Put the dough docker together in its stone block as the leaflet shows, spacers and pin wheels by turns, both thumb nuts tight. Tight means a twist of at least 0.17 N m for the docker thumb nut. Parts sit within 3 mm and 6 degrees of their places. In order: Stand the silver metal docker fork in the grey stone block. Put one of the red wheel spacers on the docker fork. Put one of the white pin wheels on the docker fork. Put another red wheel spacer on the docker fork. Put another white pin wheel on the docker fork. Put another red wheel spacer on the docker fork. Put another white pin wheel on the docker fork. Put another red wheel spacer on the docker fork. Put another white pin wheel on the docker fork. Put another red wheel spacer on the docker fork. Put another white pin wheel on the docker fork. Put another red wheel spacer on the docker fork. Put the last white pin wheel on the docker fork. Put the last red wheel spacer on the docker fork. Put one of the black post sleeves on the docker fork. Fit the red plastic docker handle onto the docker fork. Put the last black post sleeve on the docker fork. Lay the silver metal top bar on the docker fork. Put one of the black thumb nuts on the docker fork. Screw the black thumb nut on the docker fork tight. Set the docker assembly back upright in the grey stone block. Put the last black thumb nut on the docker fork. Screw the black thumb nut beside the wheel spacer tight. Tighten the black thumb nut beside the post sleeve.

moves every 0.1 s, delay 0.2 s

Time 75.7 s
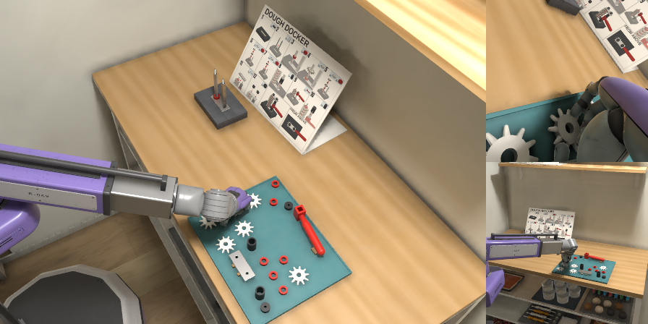C552 R488797431500600500540500592018t517523604i517576605m506536587r492532578l482532570e456742405

hold
hold
R499498500
R499495500
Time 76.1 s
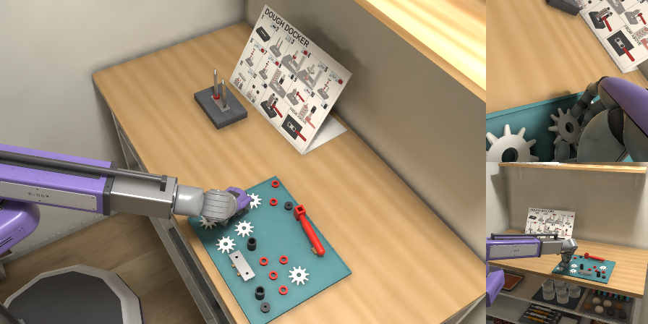C552 R488797431500600500540500592016t517524605i517575605m506536587r492532578l482532570e455742405

R500492500i501497500
R500491500t500501499i500497499m500500499
R500491500t500503498i501495498m501498496r500499496l501500497
R499491499l501499496
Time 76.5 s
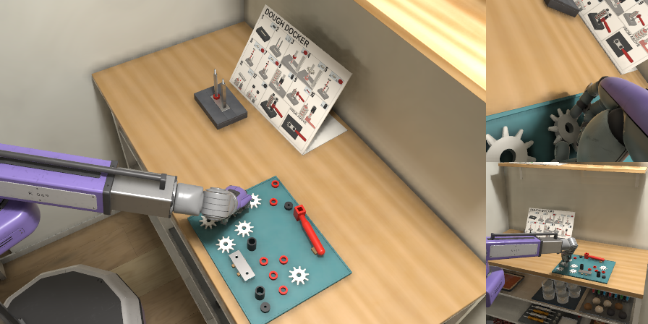C552 R488795431500600499540500592016t517524605i517574606m506536587r492532578l482532570e455741405

R499492499i501495498m500498496r500499496
R499493500m500498496r500499496l501499496
Rm500498496r500499496l501500496
Rm500499496r500499496l501500496
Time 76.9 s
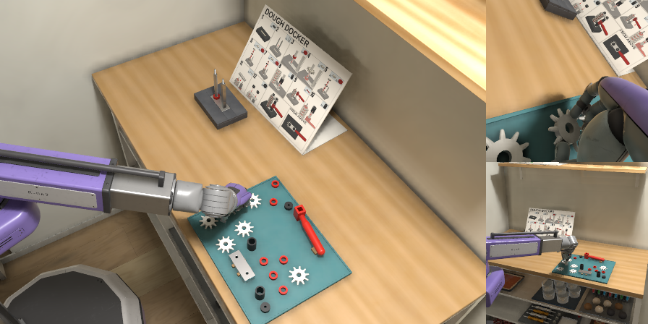C552 R488792431500600499540501592015t517524604i517573605m506534582r492531574l483531566e455738405

Rm500499496r500499496l501500497
Rm500499496r500499496l501500497
Rm500500496r500499496
R500494501500501500500
R499486503500502500500
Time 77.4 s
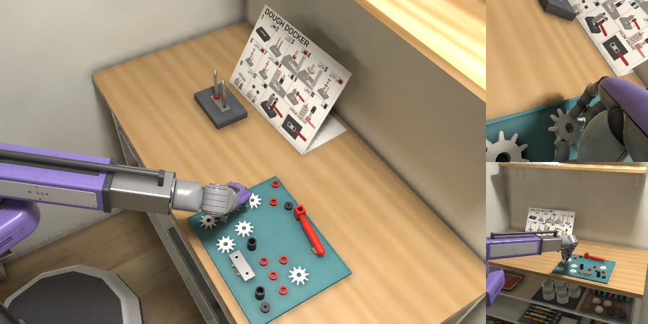C552 R488792431500600499540501592013t517524604i517573605m506532576r492529568l483531560e455737405

R499477508500504500500m500500498r499501498
R498470515500506499500
R497470526501507499500
R495477537501508499500
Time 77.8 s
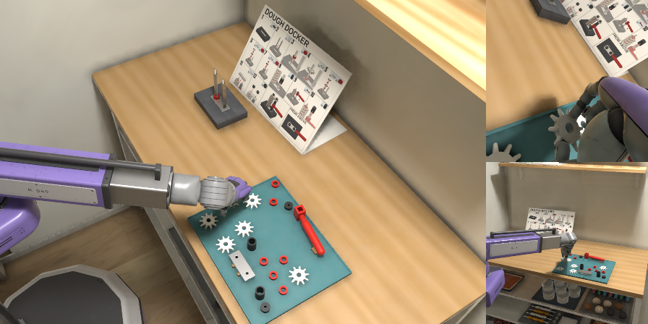C552 R488785433500600499543501590014t517524604i517573605m506533573r492529567l483531559e454733407

R494484544500509499500
R493486548500509499500
R493486547501509499500
R493485547501509499500
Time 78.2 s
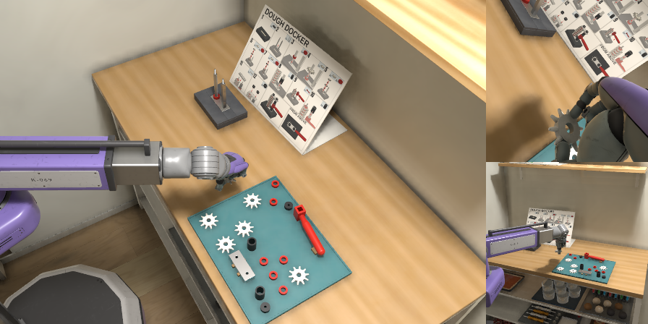C552 R485776448501600499554500584014t517524604i517573605m507532572r492529567l483531559e449725419

R493485547501509499500
R494486548500509498500
R494487548500509498500
R494487548501509499500
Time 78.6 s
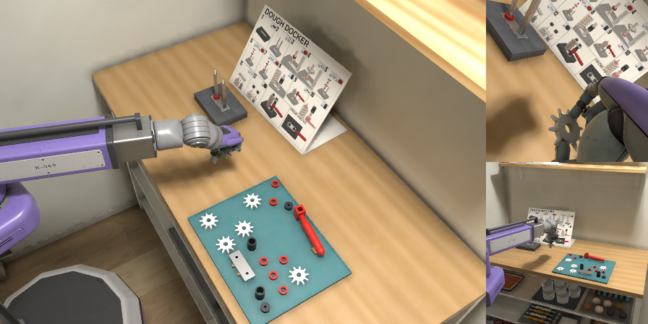C552 R483771468502600499564499577013t517524604i517573605m507532572r492529567l483531559e443720436

R494486548501509499500
R495486549501509499500
R495486549501509499500
R495485548501509499500
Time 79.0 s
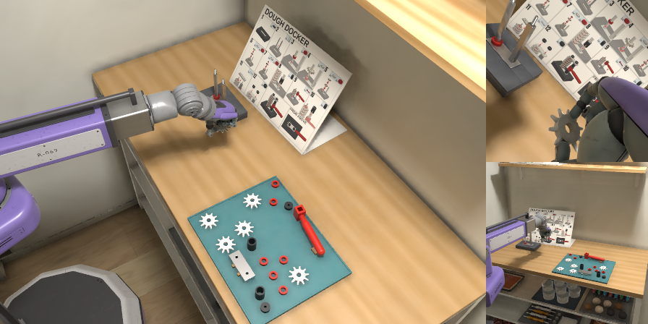C552 R480765487504600499573498568013t517524604i517573605m507532572r492529567l483531559e438716454

R495485546500508498500
R496486547500508498500
R496488546501508499500
R495491542501507499500
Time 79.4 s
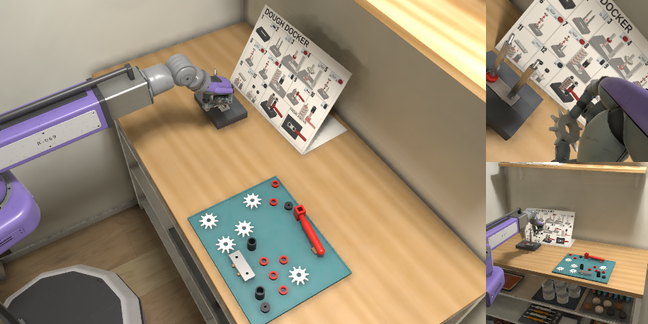C552 R478760507505600499581497558013t517524604i517573605m507532572r492529567l483531559e434712472

R495494537501505499500
R496496533
R496499530500501500500
R496501528
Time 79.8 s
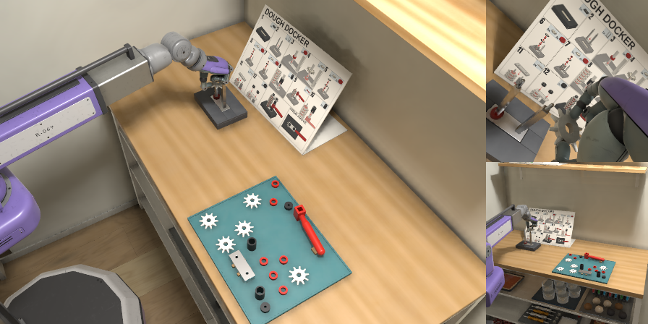C552 R476757524506600499586495551013t517524604i517572605m507532572r492529567l483531559e432709489

R496501528
R495501529
R496501526
R497501519
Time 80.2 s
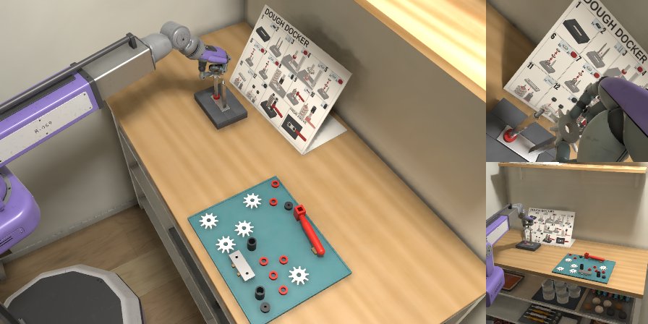C552 R475757536506600498586496550013t517524604i517572605m507532572r492529567l483531559e431709501

R498502511
R499504504
R500504501
R500502499
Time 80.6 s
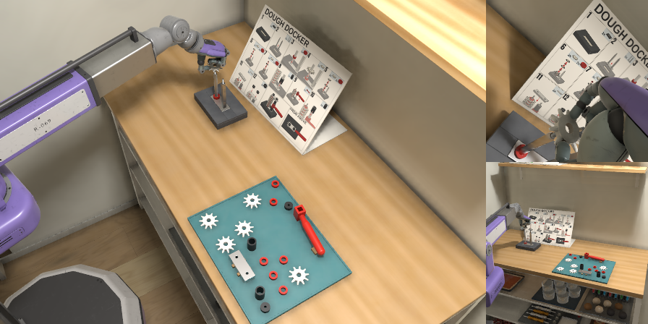C552 R473758543506600498586496550013t517524604i517572605m507532572r492529567l483531559e430710509

hold
Rt500503499i500497499r500500498
Rt501502500i500498500
Rt500498501i499501502m500504514r499502511l499501512
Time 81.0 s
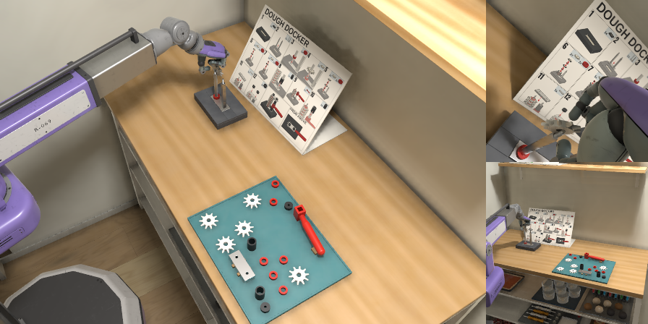C552 R473760544506600498586496550009t517527603i518569604m507532572r492529567l483531559e430711509

Rt500501501i500498501
Rt500503501i500496501
R500499498
Rt501504500i501495500
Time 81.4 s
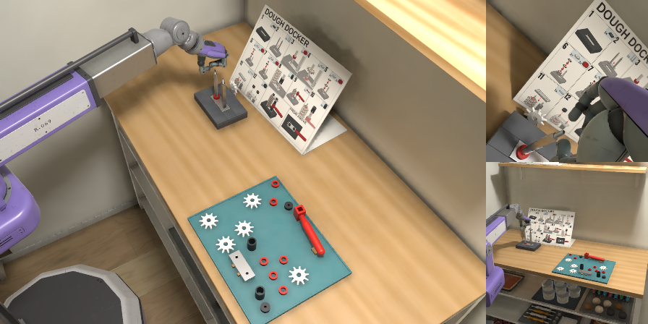C552 R473760544506600499586496550009t517528604i518568605m507536585r491531577l482531569e430711509

Rt500503500i501495499
Ri501495499
Rt500502500i501495499
Rt500502500i500495499
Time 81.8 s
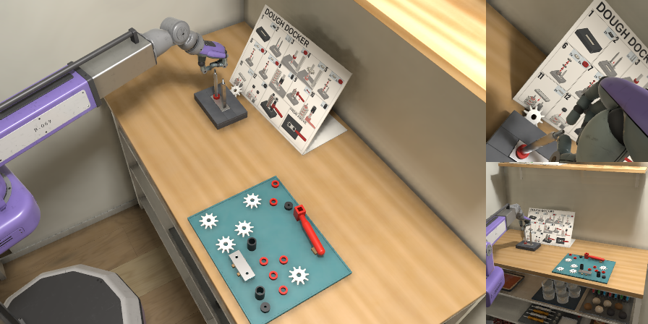C552 R474760543506600499586496550001t517532604i519562605m507536586r491531578l482532570e430711509

Rt500503500i500495499
Rt500504500i501495499
Rt500504500i501496499
R500497498t500504499
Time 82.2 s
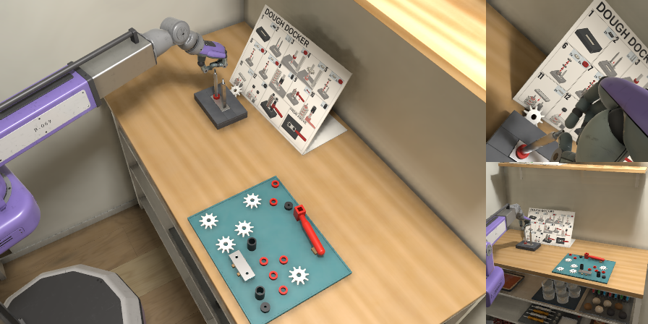C552 R474760543506600499586496550000t517535604i519556604m507536586r491531578l482532570e430711509

R499493498t500504499
R499487498
R500483499t500503500
R500482499
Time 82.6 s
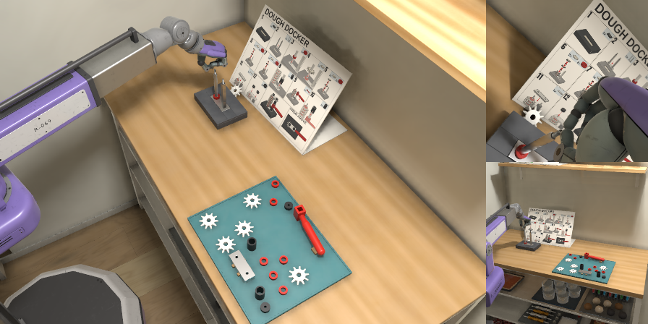C552 R473758543506600499586496550000t517540604i520553603m507536586r491531578l482532570e430711509

R500485499t501503500
R500487499t501499499i500499499
R500492499t501501498i501497498m500499499r500499498l501500499
Rt501502497i501495497m500498496r501499496l501500497
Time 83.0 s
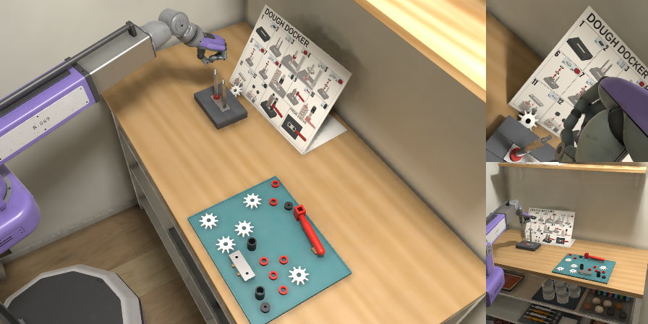C552 R474752543506600499586495550000t517541605i520553603m507536586r491531578l482532570e430705509

Rm500498496l502499496
Rt500503498i500497498m500498496r500499496l502499496
Rm500498496r500499497
Rt502503500i499502502m500499499r500499497l501500498
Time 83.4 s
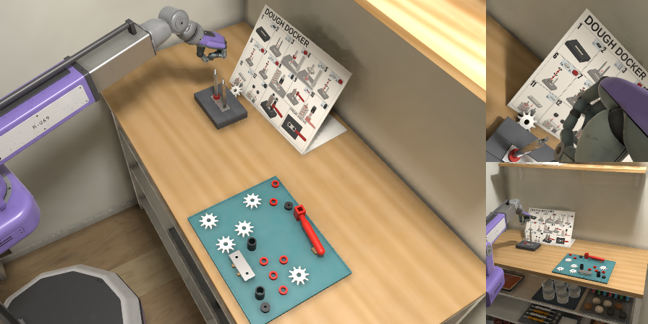C552 R474751543506600499586496550000t518540603i521551602m507535583r492531575l483531566e431704509

Rt523514501i497522512m499510519r499502504l500501501
Rt539528495i497555512m497550543r496525535l497508519
Rt540541483i503577493m497591531r490574542l487533537
Rt522545473i508561483m499598499r493596519l478571526
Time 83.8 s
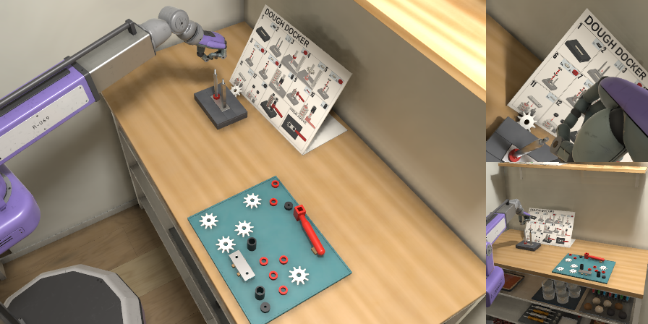C552 R474751543506600499586496550000t531547606i518564611m506538593r491531577l483531565e431704509

Rt500540472r495580491l480576501
Ri505510491m501527483r500536485l487551487
Rt494509493i503504495m501508493r500511492
Rt496497505i503496504m500481513r501494504l498505496
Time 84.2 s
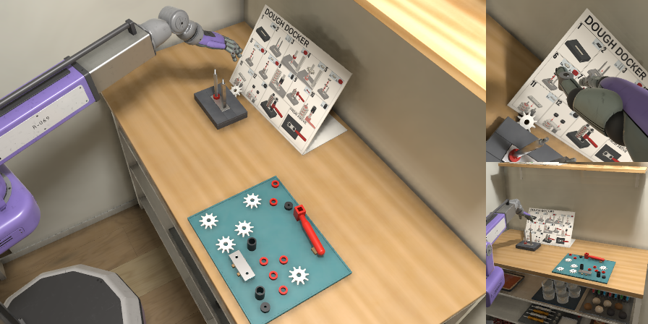C552 R474751543506600499586496550024t563598577i525634599m504641606r483628605l461605594e431704509

Rt493487514i502484513m500426518r503453517l503481511
Rt485481518i502479517m501395486r506409497l513441511
Rt479480514m501412457r507410469l520421486
Rt483489507i501492505m501456455r505443452l518438466
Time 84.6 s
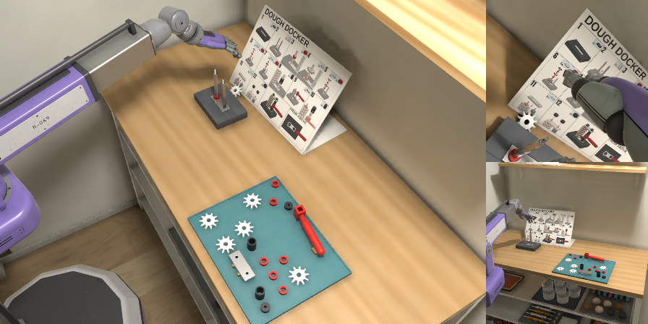C552 R474751543506600499586496550001t552595584i528626606m504596624r485604617l460603596e431704509

Rt491494502i500493503r502480470l512472470
Rt498498500m500497491r501496489l506493483
Rt500498500r500499497l502498493
R502499499499497500500t500498500r500499497l501500495
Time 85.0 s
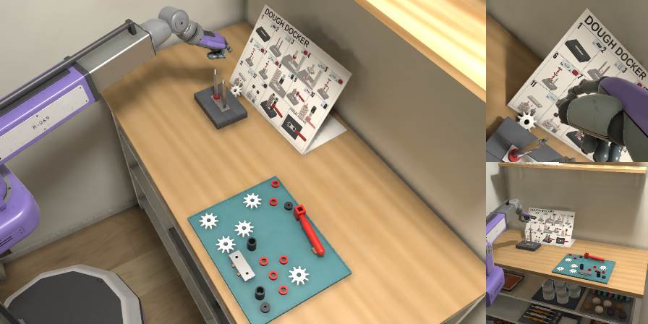C552 R474751543506600499586496550000t533580594i529612615m505529577r491527575l480530571e431704509

R506499498497493501500r500499497l501500498
R509499497495489501500t500499500r500499497l501500499
R512499496493486502500t499500500r500500497
R513500496492484502500
